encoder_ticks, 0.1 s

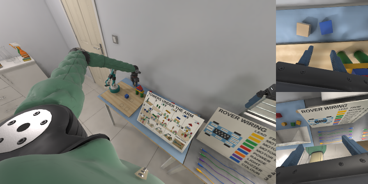R joints 73 60 -61 122 90 -106 60, 644 -301 1157, 0 0 -100, 0 -100 0, 110. L joints 86 56 -117 78 94 -60 0, 824 544 794, 0 0 -100, -37 -93 1, 50. Torso joints 749. Base. Head 33 44. Camera 133 46 1512, 60 39 -70, 55 -84 0
2883,2736,1349,3438,3073,841,2726,110,3025,2682,718,2938,3122,1370,2049,50,749,0,0,2048,2425,2548

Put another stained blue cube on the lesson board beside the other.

2882,2736,1348,3438,3072,843,2726,110,3024,2652,714,2900,3139,1373,2147,50,751,0,0,2048,2424,2548
